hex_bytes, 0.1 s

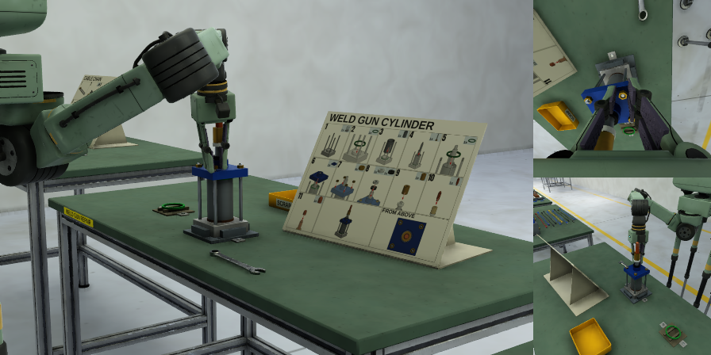R -109 235 1604, 3 99 14, -94 7 -33, 19. Base. Camera 408, 0 17 99, 100 0 0

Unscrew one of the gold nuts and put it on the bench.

800800800800800800EAF800800800
